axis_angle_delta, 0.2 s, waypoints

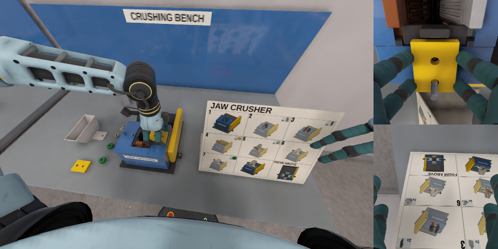R 284 -369 271, 0 0 -100, 0 100 0, 112, tips 19 -66 131, 19 66 131, -19 66 131, -19 -66 131. L 360 129 163, 0 0 -100, 100 -4 0, 42, tips 18 28 131, 19 -30 131, -19 -30 131, -19 29 131. Camera 126 6 547, 60 5 -79, 9 -100 0

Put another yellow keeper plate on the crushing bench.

right position: 0.0 0.0 0.0; rotation: -1.00 0.08 0.00 0.1; thumb: 0.0 0.0 0.0; index: 0.0 0.0 0.0; middle: 0.0 0.0 0.0; ring: 0.0 0.0 0.0
left position: 0.0 0.0 1.2; rotation: 0.37 0.58 -0.72 0.3; gripper: 2.7; thumb: 0.0 -1.4 -0.4; index: 0.0 2.3 -0.7; middle: 0.0 2.2 -0.7; ring: 0.0 -2.1 -0.6
